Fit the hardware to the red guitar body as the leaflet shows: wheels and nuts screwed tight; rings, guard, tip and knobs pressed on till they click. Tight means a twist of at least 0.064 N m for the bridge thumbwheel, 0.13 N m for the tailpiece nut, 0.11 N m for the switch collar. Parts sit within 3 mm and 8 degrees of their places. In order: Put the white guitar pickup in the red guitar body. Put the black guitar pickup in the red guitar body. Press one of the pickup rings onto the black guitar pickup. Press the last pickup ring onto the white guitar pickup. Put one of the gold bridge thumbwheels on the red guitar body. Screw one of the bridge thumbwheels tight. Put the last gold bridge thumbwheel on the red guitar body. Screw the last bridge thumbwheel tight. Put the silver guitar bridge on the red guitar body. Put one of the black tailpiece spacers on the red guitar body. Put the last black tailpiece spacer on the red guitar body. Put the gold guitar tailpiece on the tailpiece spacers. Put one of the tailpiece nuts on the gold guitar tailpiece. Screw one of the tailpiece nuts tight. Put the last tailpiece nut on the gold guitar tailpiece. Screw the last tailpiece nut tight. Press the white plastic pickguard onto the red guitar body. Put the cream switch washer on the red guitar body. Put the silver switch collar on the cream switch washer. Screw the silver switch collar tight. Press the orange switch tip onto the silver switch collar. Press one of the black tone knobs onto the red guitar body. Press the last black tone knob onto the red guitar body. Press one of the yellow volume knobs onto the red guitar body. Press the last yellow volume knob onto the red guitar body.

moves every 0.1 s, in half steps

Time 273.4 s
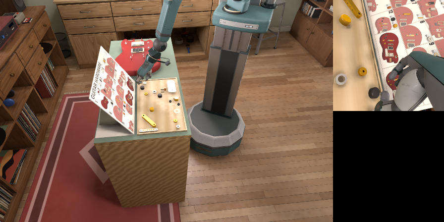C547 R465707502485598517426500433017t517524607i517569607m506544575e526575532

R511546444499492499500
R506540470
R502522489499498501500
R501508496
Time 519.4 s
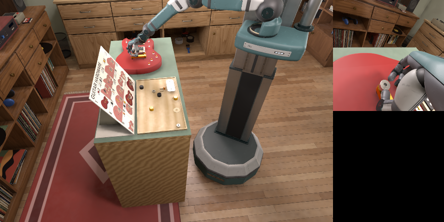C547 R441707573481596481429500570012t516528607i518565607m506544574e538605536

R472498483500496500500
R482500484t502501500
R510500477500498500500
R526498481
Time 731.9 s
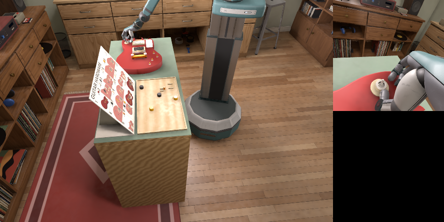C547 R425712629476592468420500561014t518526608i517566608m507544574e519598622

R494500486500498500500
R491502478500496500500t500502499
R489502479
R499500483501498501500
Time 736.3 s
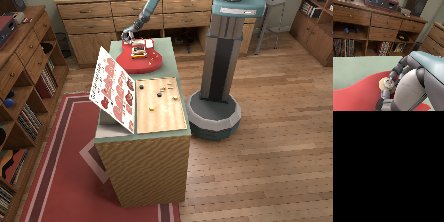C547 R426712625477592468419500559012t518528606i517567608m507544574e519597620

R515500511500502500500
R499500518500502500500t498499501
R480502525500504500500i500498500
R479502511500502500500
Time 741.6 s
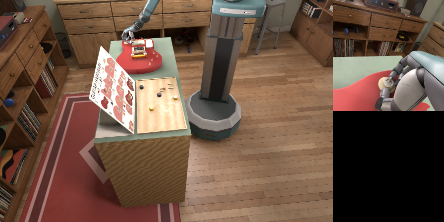C547 R426712625477592468419500559012t519529606i517568608m507544574e519596620

R515500511t499499500
R498502520500502500500
R478502526500504500500t498498500i501497499
R478502512500502500500t498499500
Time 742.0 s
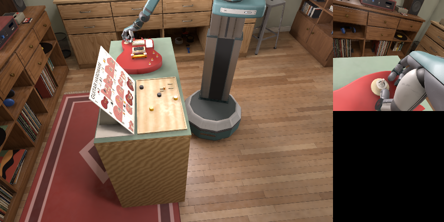C547 R426712629476592468420500560012t518528606i517566608m507544574e519597622

R488502492500498500500
R489500482501496501500t500502499i500501500
R491502481
R501500482500498503500t502502500
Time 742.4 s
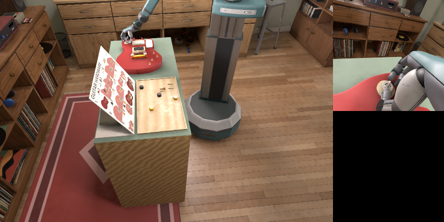C547 R424712626477592468419500559013t516527606i518566608m507544574e519598621

R512500484
R517500494500500500500
R514500505
R516500509t500499500i500498500
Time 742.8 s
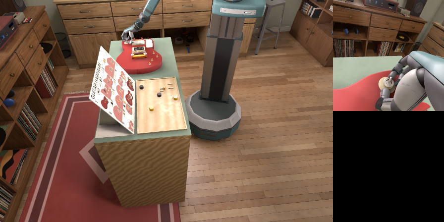C547 R426712625476592468419500559012t519529606i518568608m507544574e519596620

R516500509500502500500i500497499
R506502511i500496499
R493502513500502500500
R491502510t498499500i500497499
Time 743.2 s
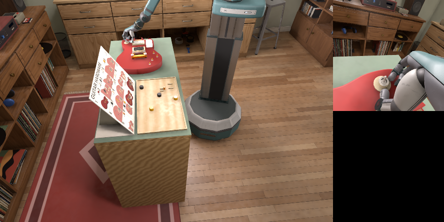C547 R427712628476592468420500560012t518527606i517565608m507544574e519596621

Ri500499500
R500502503i500501500
Rt498501500
R499502501504496498500t498499500i500503500
R496502499517478491500t497499500
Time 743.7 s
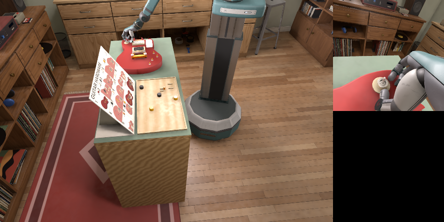C547 R426712628478593469419500558014t518527607i518567608m507544574e519597622

R494502495533458482500
R493500490543442480500
R493500490546438483500
R493500490541442488500
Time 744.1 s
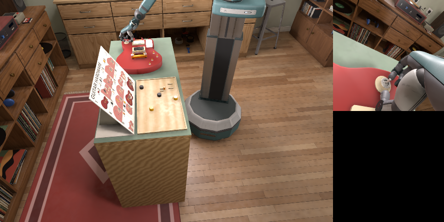C547 R426712628497599490404500527015t516526607i518568608m507544574e519598620

R494500492534452493500
R497500494520472499500
R499500499507490501500
hold
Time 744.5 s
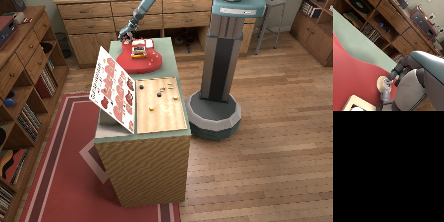C547 R425712627500600505400500505015t516526607i518568608m507544574e518599619

R500500500500500500500
Rt501505500i500495500
R499500499t502505500
R497502497i501495500
Ri500495500
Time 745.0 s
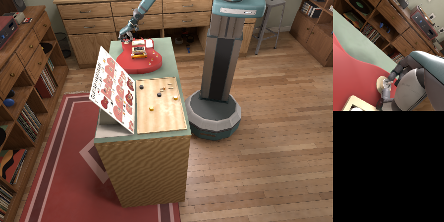C547 R425712627500600505400500505009t517530607i518563608m507544574e518600619

R499502499497502500500t500497500i500495500
R499502499487516502500t501499499i500499499
R500502500478532504500t501504498i501496498m500500498
R504502501470540505500t501509496i501494496m500500497
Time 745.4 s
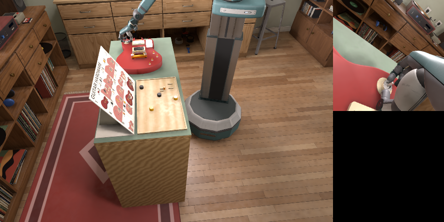C547 R425712627500600497401500516009t517529606i518561607m507544574e518600619

R503500503471542508500t502510496i502492496m500500497
R501500501471542511500t502510496i502490495m500500497
R500500500469542513500m500500497
R500500500469540515500m500500497
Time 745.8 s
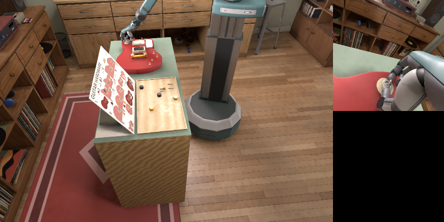C547 R425712626489597477411500545007t517531606i518561608m507544569e519598620

R500500500470538518500m500500497
R499500499473534521500
R499502499474530522500m500500497
R499500499484518515500
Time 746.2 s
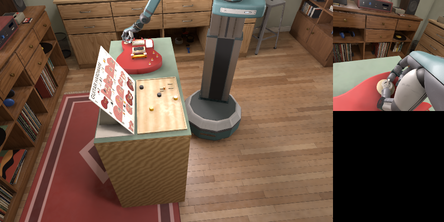C547 R425712626471589465423500563007t517531607i518562608m507544567e519598621

Rm500500497
hold
R496500499500500500500
Rm500501499
hold
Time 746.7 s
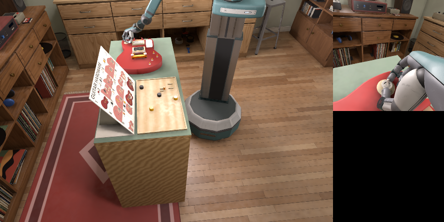C547 R425712626465586462427500568007t517531607i518562608m507544563e519598621

Rt501507497i501491496
Rt500502499i500497499
Rt500499500i500501500m500499501
Rt500496500i500503500
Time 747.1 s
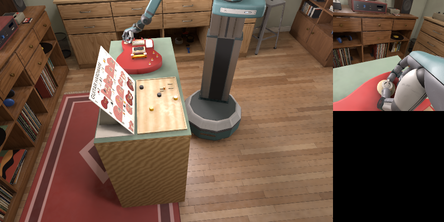C547 R425712626465586462427500568008t516531607i518562608m507545563e519598621

Rt500495500i500505500
hold
Rt500497500
hold
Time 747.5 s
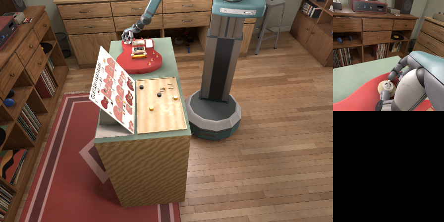C547 R424712626465586462426500568015t517526607i518567608m507544564e519598621

hold
hold
R500500500504496498500t499500500
R499500499522476485500
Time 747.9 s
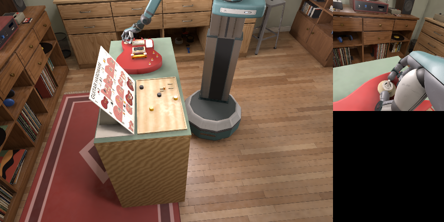C547 R424712626467587463425499566016t517525606i518567608m507544564e519598621

R499500499540454472500
R497498497553436470500
R499498499554430474500
R500500497552432482500
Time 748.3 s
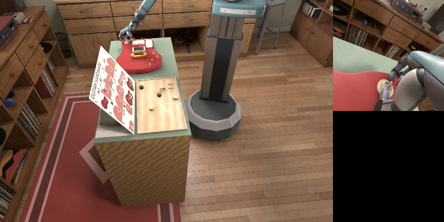C547 R425712627497599490404500526015t517526606i518567608m507544564e518599620

R503500497542442490500
R500502497525464496500t498499501
hold
hold
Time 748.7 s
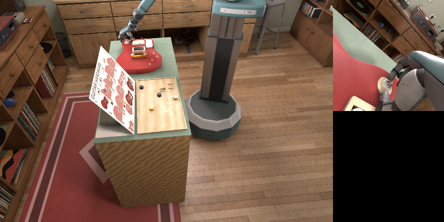C547 R425712627500600505400500505016t516525607i518567608m507544564e518600619

Rt499500500
hold
hold
Rt499500499
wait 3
Rt500501500i499501500
hold
Rt501501500
hold
R500500500
hold
hold
Rt502505500i501495500m499500511
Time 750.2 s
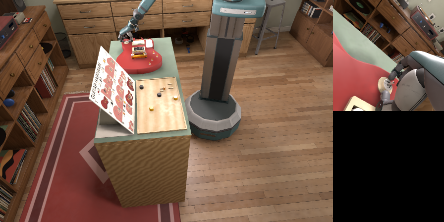C547 R425712627500600505400500505015t516526606i517568608m507544564e518599619

hold
Ri501495500m500500508
Ri501495500
Rt500497500i500495500
Rt500500499i500497498
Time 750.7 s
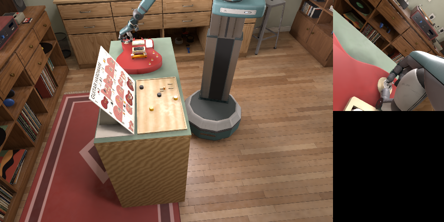C547 R425712627500600505400500505009t517528606i518561609m506543574e518599619

Rt500505497i501495496m500500497
Rt501510496i502491494
Rm500500497
Rt501509497i502488495m500500497
